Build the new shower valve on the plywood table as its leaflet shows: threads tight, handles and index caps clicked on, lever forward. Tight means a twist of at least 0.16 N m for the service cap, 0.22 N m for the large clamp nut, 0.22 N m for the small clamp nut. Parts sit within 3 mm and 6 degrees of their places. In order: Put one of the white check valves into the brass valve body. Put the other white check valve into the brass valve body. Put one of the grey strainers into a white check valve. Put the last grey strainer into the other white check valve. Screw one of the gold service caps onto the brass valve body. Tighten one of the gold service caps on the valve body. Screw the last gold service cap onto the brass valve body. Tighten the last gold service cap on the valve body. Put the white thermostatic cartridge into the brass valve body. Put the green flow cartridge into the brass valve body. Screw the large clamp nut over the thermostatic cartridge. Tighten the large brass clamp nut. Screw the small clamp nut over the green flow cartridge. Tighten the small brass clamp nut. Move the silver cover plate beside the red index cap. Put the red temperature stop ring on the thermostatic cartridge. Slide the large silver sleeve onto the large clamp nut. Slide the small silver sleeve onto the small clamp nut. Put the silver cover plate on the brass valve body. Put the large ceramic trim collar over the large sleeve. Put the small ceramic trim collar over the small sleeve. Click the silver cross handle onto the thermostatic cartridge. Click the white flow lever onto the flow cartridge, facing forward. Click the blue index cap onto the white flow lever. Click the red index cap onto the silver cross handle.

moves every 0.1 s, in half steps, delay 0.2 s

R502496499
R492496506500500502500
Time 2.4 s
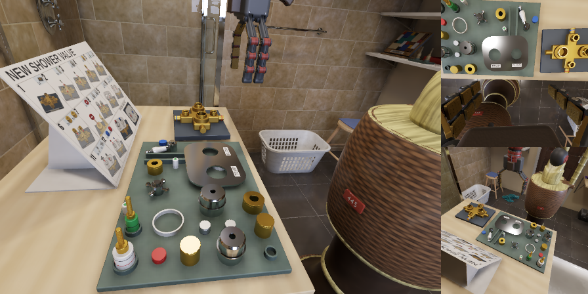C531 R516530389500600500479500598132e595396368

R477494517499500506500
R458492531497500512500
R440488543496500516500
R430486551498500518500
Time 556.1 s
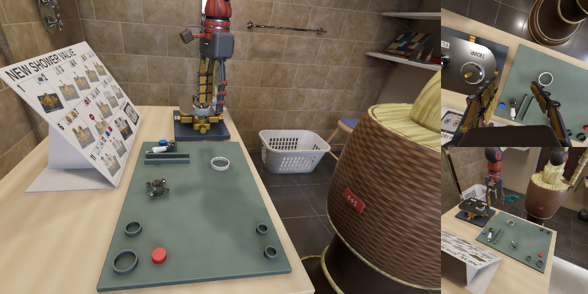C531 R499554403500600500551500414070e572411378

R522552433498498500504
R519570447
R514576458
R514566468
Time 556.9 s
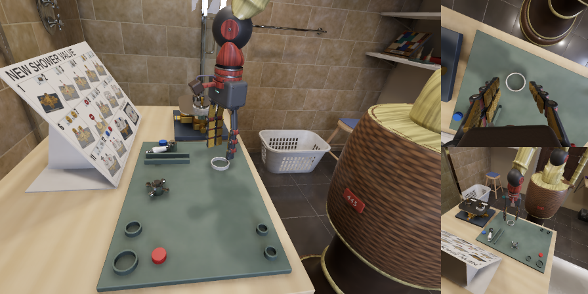C531 R507577378501600500554500416064e564419369

hold
hold
hold
hold
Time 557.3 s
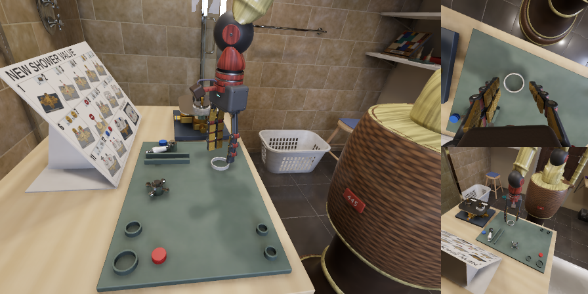C531 R507577378500600500554500416064e564419369

hold
R500498500
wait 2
R502496500
hold
R502498499500500500503
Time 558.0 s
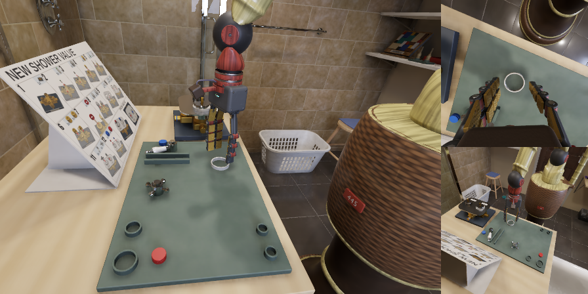C531 R507577378500600500554500416064e563420369

R502504499500500500503
R502508499500500500497
R502508499
R502508499502502500500
R502508500
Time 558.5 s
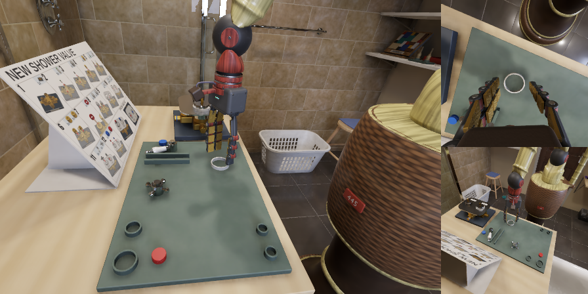C531 R507579378500600500554499416067e562421369

R502508500
R502508500
R502508499
R502508499
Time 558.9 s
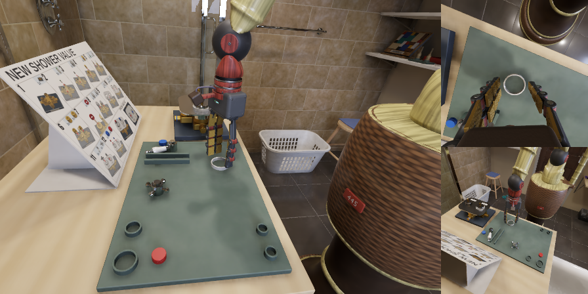C531 R507581378500600500553500415061e561422369

R502508499
R502506499
R502502500
hold
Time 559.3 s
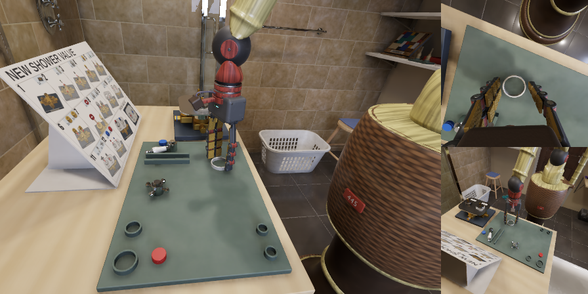C531 R507584378500600500553500415061e560424369

hold
R500496498500500500485
hold
hold
hold
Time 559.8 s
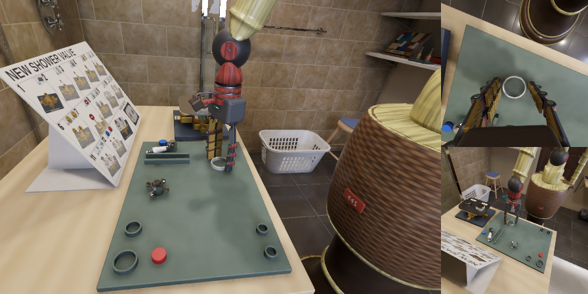C531 R507584378500600500553500415061e559424369

hold
hold
hold
hold
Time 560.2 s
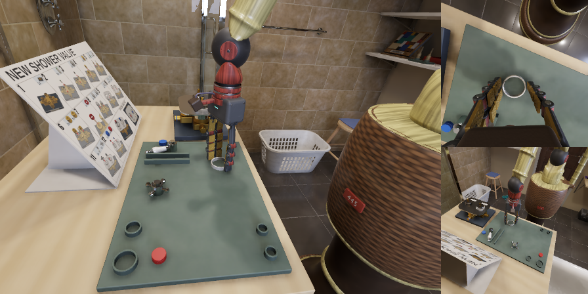C531 R507584378501600500553500415051e559424369

hold
hold
R502476500
R502452500
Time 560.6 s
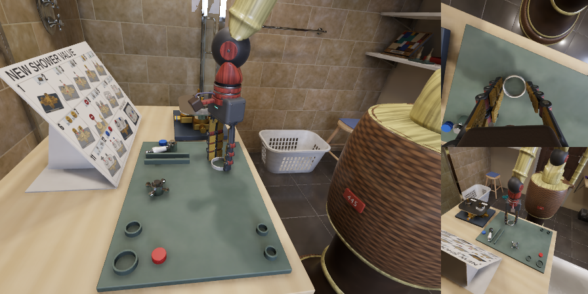C531 R507584378500600500553500415050e559424369

R501426504
R502416511
R495418530
R490428551
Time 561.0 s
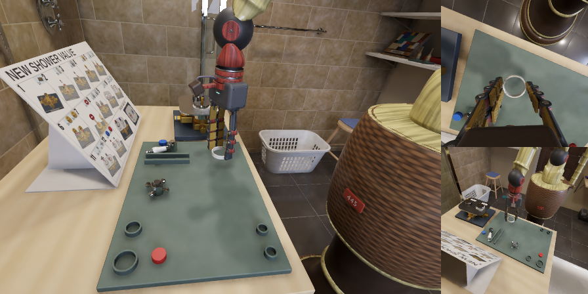C531 R507570379500600500553501415050e567416369

R481440570
R477448579500500500500
R476452581
R478454581
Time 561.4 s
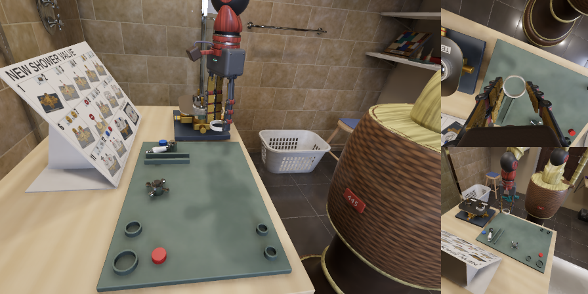C531 R503557392500600500553500415050e572411374

R478460583
R477470587
R476484591
R477494593
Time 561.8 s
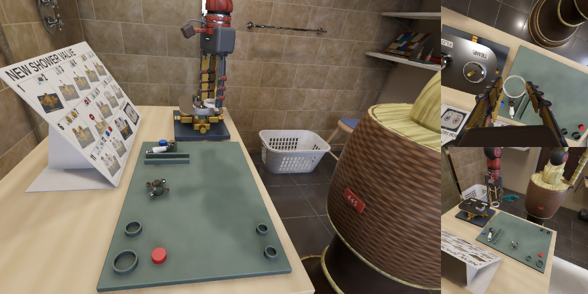C531 R497549411500600499553500415050e571412382

R477498593
R477496593
R478496591
R478496591
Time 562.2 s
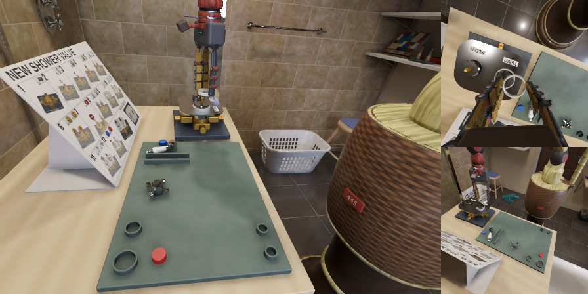C531 R492549432500600499553499415050e567417392

R478496591
R479498587
R485510560
R493520529
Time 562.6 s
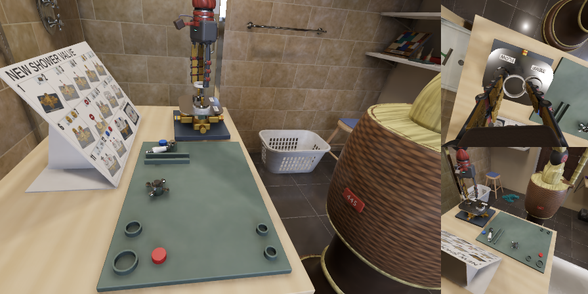C531 R487549452500600499553499415050e562425403

R501514506
R502500499
hold
hold
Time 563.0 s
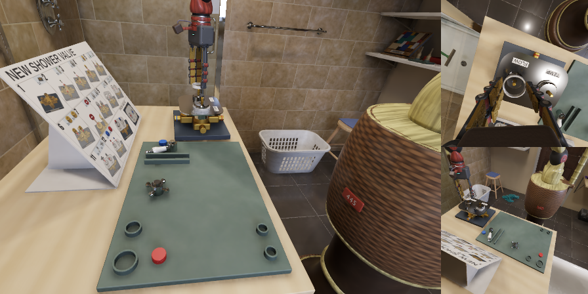C531 R485552456500600500553500415050e560428405

hold
R502504499
R500510498
R500520498
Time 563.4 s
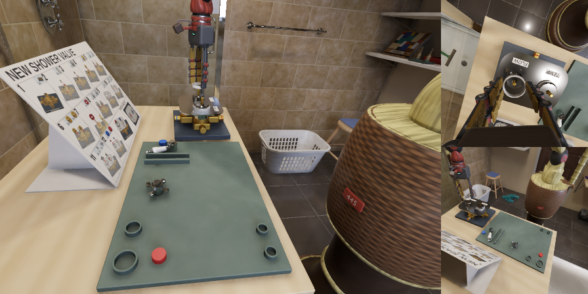C531 R485552456500600500553500415050e560428405

R500524498
R503520497
R502512499
hold
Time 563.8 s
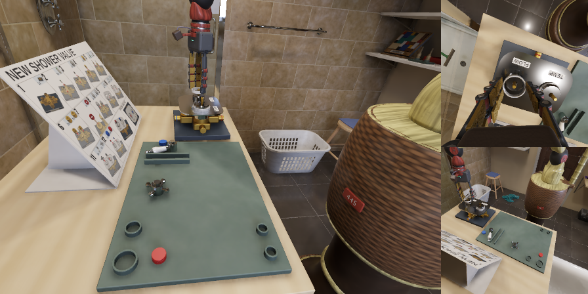C531 R485558456500600500553500415050e559431406

hold
R502496499
hold
hold
hold
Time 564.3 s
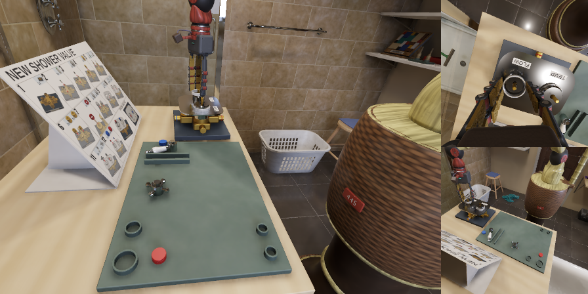C531 R485559456500600500553500415050e558432406

hold
R505496497
R505498497
R502502499
R502502499
R502502499
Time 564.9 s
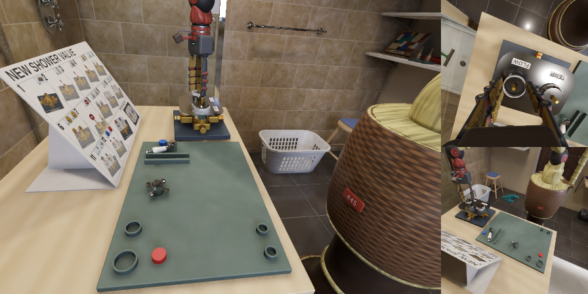C531 R485560456500600500553500415050e558432406

R502502499
R502502499
R502502499
R502502499
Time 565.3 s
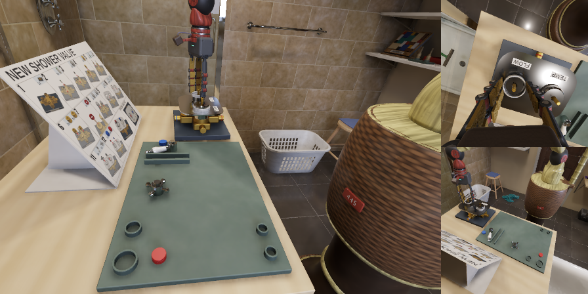C531 R485561456500600500553500415050e558433407

R502502499
R502502499
R502502499
R502502499
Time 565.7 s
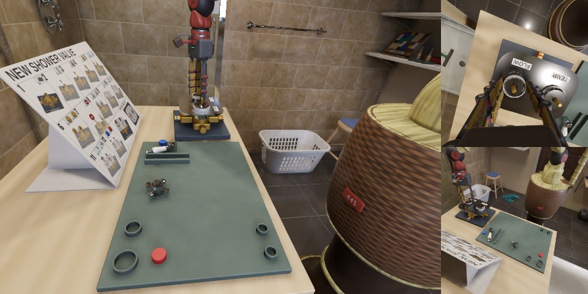C531 R485562456500600500553500415050e558433407

R502502499
R502502499
R502502499
R502502499
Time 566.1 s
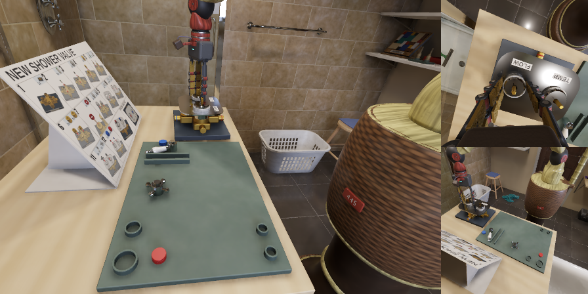C531 R485564456500600500553500415050e557434407

hold
hold
hold
R502498499500500500514
R502498499500500500509
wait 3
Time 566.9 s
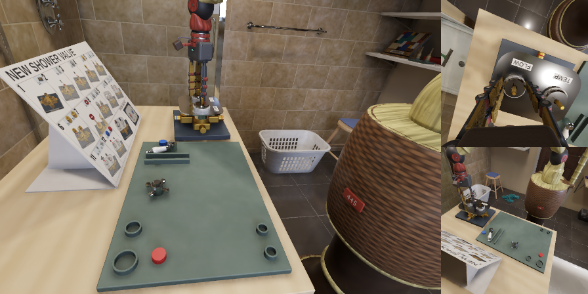C531 R485564456500600500553500415050e557435407

hold
hold
hold
hold
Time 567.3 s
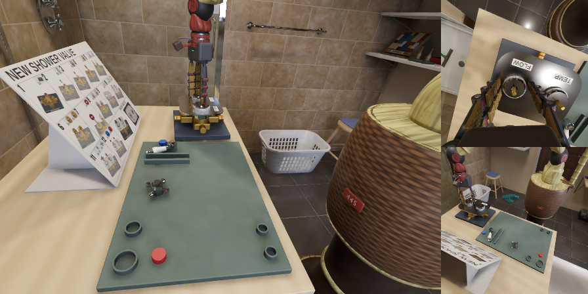C531 R485565456500600500553500415059e557435407

hold
R503496497
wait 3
R502474499
R503450497
